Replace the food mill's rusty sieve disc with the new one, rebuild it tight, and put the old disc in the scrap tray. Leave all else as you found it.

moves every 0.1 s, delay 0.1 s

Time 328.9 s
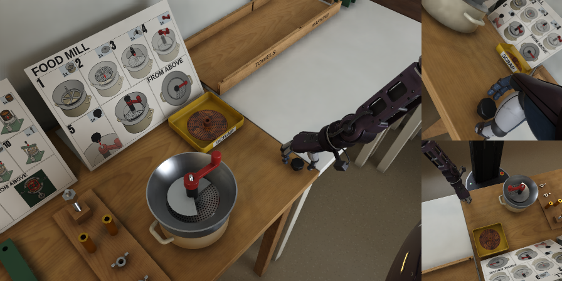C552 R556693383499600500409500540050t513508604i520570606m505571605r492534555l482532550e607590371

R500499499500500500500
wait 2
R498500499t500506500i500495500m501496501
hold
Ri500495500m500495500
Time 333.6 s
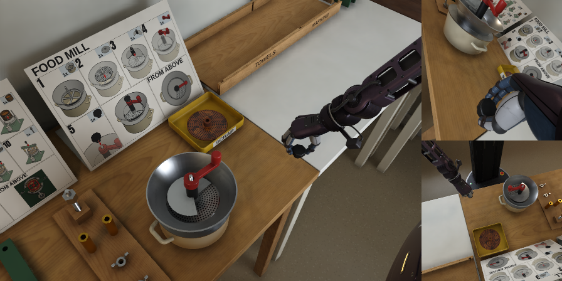C552 R552674381500600500401500511027t513517604i520557606m504557605r491536547l482535543e611574377

R485473492499482500500
R485474493499481500500
R486475493500481500500
R487475492500482499500
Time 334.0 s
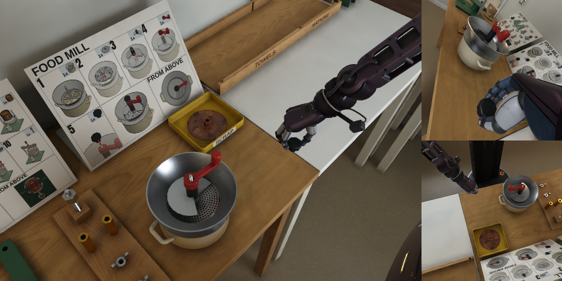C552 R547665379499600499401499488027t513517604i520557606m504557605r491536547l482535543e609568379

R487474491500482499500e496489503
R484477490500482500500i497483494m501489496e499495501
R483480489500482500500e494498502
R481482488500481500500e490500503
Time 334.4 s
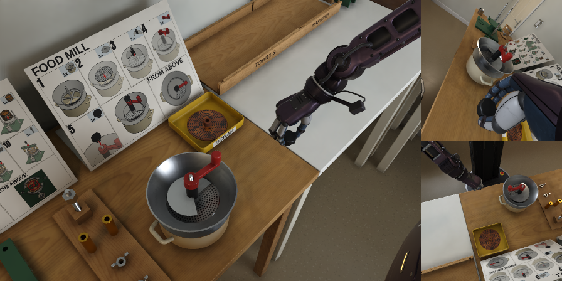C552 R540655375500600500408500461028t513517604i520557606m505557605r491536547l482535543e606562381

R478481488500481500500e486499504
R478482488500482499500e485499504
R477482488499482500500e480497505
R478482488499481500500e478496505
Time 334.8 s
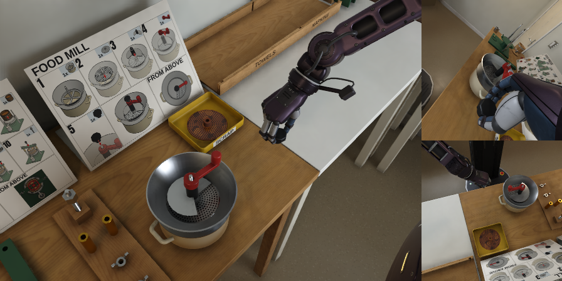C552 R532648371500600500421500439028t513517604i520557605m506557605r491536547l482535543e600562382

R479482489500481500500e479498504
R480482489500481500500e479498503
R480484488500482500500e476497503
R478489488500482500500
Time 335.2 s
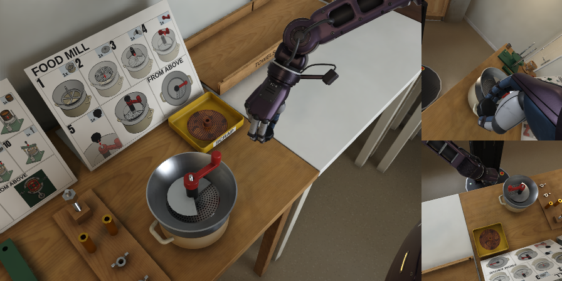C552 R524641366500600499440500420028t513517604i520557605m506557605r491536547l482535543e591560384

R477495487500482500500
R476497486500482500500
R477498486500483500500
R478499486500483500500
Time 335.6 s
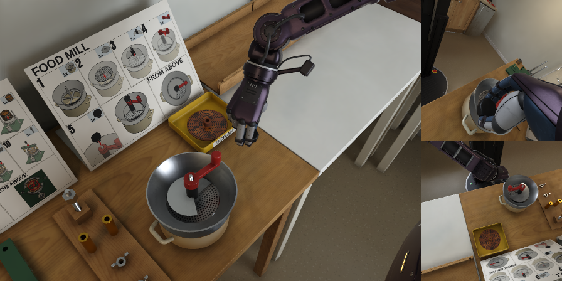C552 R515639361501600499461500408028t513517604i520557605m506557605r491536547l482535543e578561384

R478499486500483500500
R477499486500483500500
R476498485501482500500
R477499485501482500500
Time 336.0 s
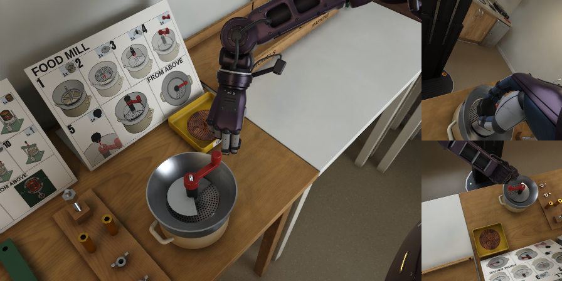C552 R507638356501600499484499401028t513517604i520557605m506557605r491536547l482535543e564563381

R478499485500482500500
R478499486500483500500e463501486
R478498486500483500500
R479500487501483500500
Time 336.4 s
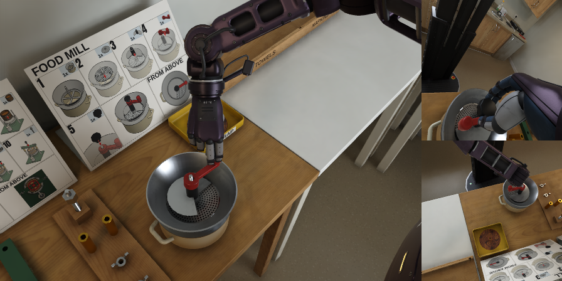C552 R499638351501600499506499400028t513517604i520557605m506557605r491536547l482535543e553564377

R481502488501483500500
R482504489501484500500e469506480
R483505490500485500500e469502478
R489506492500489500500e478501483
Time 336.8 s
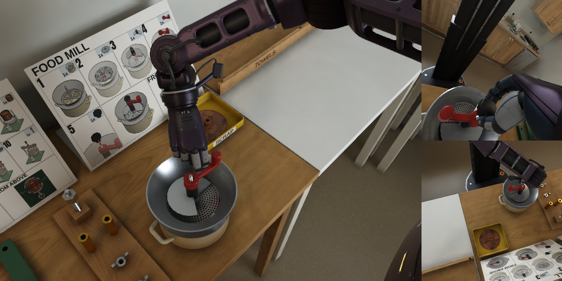C552 R490639346501600500531500405028t513517604i520557605m506557605r491536547l482535543e537566367

R495507496500493500500e488502489
R500508498e494503494
R501507499501498500500e497503496
R501504499501498501500
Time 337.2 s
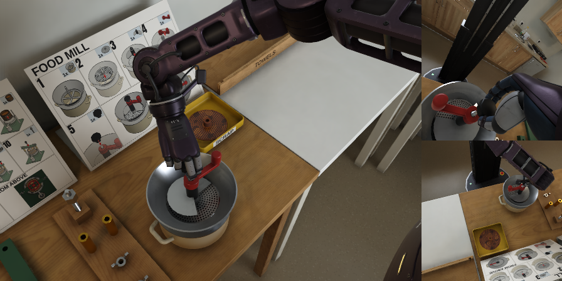C552 R488642345502600500539499408028t513517604i520557605m506557605r491536547l482535543e534567364

hold
R500499499500500500500
hold
hold
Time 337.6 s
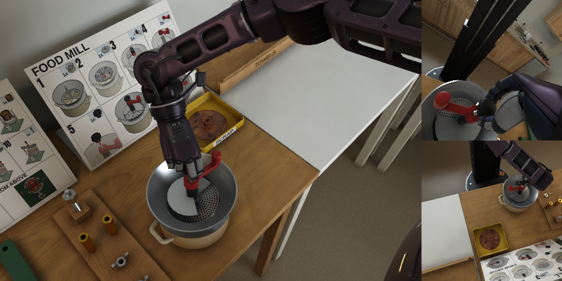C552 R488643346501600500541500409028t513517604i520557605m506557605r491536547l482535543e534568364

hold
hold
hold
R501500497
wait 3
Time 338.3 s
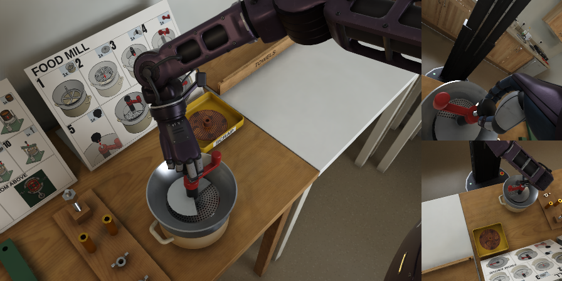C552 R489643345501600500540500409028t513517604i520557605m506557605r491536547l482535543e534568364

R501500499
R501502498
R501502498
R500502498
R500502498
R500502498
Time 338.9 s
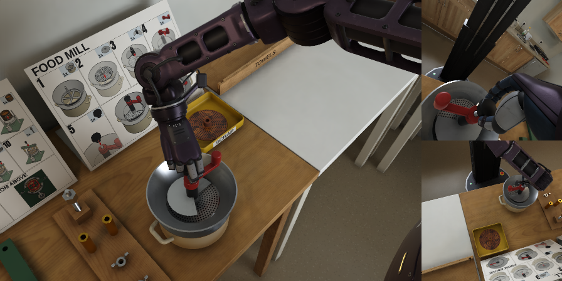C552 R489644345501600500540500409028t513517604i520557605m506557605r491536547l482535543e534568364

R500502498
hold
R500502498
hold
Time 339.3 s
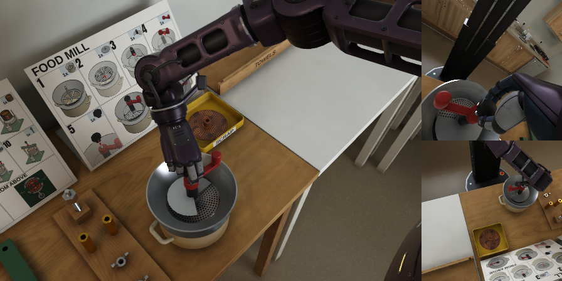C552 R489645345501600500540500409028t513517604i520557605m506557605r491536547l482535543e534569363

R500502498
R500501499
R500502499
hold
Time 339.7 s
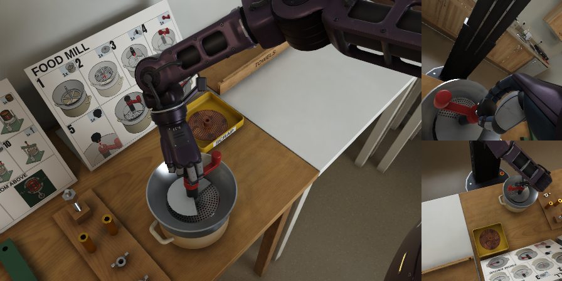C552 R489646345501600500540500408028t513517604i520557605m506557605r491536547l482535543e533570363

R500502498
R500502498
hold
hold
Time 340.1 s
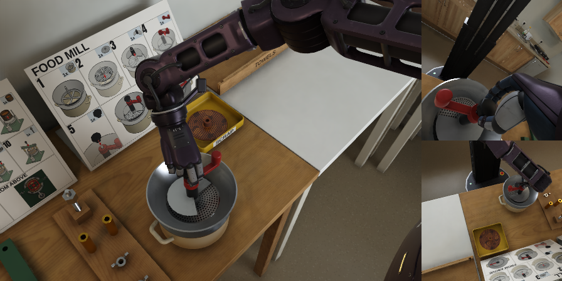C552 R489647345501600500540500409028t513517604i520557605m506557605r491536547l482535543e533570363

hold
R500499499500514500500
R500500498500529500500
R500500498500538500500
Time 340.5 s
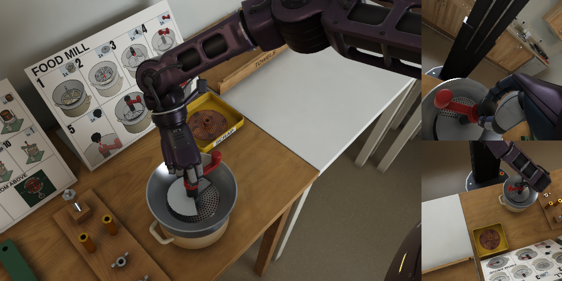C552 R489647345501600500535500406028t513517604i520557605m506558605r491536547l482535543e534570364

R501500498500538501500
R500500498500538501500
R500500498500538500500
R500500498500538500500t505528491i498484495m499490497
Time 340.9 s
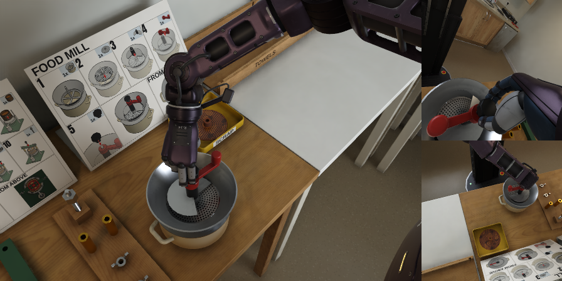C552 R488647345501600500484500401028t512517604i520557605m506557605r491536547l482535543e545568372

R500500498500538500500
R500500498500538500500
R500500498500536500500
R500500497500529501500
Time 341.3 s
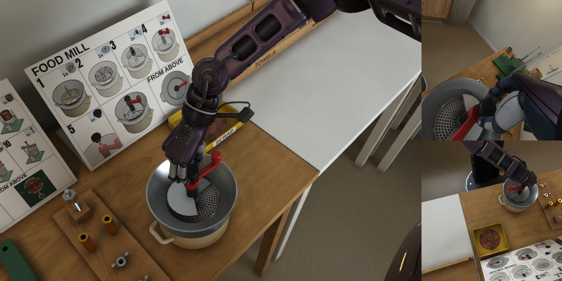C552 R488647346501600500437500423028t513517604i520557605m505557605r491536547l482535543e551561376

R500500497500520501500
R500499497499515500500
R500499497500514500500e489486494
R500499497500514500500e495493497
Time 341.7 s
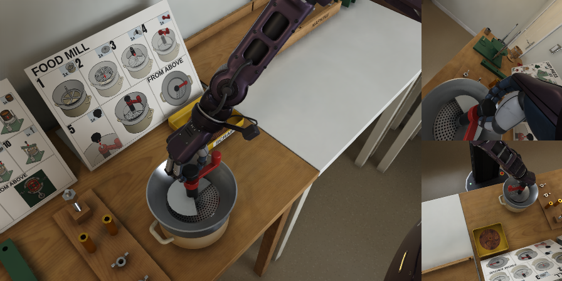C552 R488647346500600499415499447028t512517604i520557605m505557605r491536547l482535543e547552375

R500500498501520499500e500500500
R500500498501529499500
R500500498501535500500e508512505
R500500497501537500500e515524508
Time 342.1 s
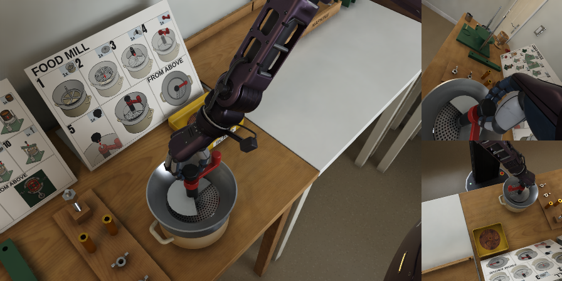C552 R488647347500600499402500480028t513517604i520557605m505557605r491536547l482535543e546552375

R501500497500538500500e517535507
R501500498500538500500e513537503
R501500497500538500500
R501501497500537500500
